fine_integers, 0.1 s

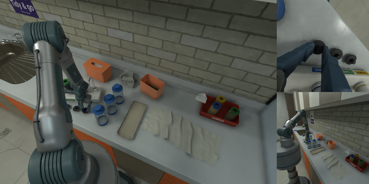R 342 365 36, -9 16 -98, -49 85 19, 26. Base. Camera 49 -263 901, 56 33 -76, 53 -85 1
34235,36508,3581,7898,-29757,-2792,2565,0,0,0

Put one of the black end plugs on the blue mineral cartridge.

34181,36487,3379,7880,-29773,-2807,2572,8,-8,0
